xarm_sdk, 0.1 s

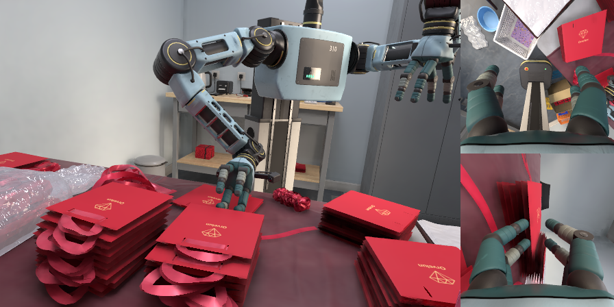R 398 -481 820, 73 -66 -17, 13 -12 99, 24, tips 19 -20 131, 19 20 131, -19 20 131, -19 -20 131. L 475 -14 1038, 0 0 -100, 0 -100 0, 112, tips 19 66 131, 19 -66 131, -19 -66 131, -19 66 131. Camera 893 -769 1057, -84 48 -25, 48 87 6
right.set_servo_cartesian([398.3, -481.2, 819.5, 99.9, -0.1, 47.9])
right.set_gripper_position(184)
right.move_thumb(18.6, -20.4, 130.8)
right.move_index(18.6, 20.0, 130.9)
right.move_middle(-18.6, 20.0, 130.6)
right.move_ring(-18.6, -20.0, 130.6)
left.set_servo_cartesian([474.7, -14.4, 1038.3, -179.9, 0.1, 0.0])
left.set_gripper_position(850)
left.move_thumb(18.6, 66.1, 131.0)
left.move_index(18.6, -66.1, 131.0)
left.move_middle(-18.6, -66.1, 131.0)
left.move_ring(-18.6, 66.2, 131.0)

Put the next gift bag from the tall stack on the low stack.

right.set_servo_cartesian([401.0, -484.5, 820.6, 99.9, -0.1, 47.9])
right.move_thumb(18.6, -20.9, 130.8)
right.move_index(18.6, 19.9, 130.8)
right.move_middle(-18.6, 19.9, 130.6)
right.move_ring(-18.6, -20.1, 130.5)
left.set_servo_cartesian([474.8, -14.4, 1038.3, -179.9, 0.1, 0.0])
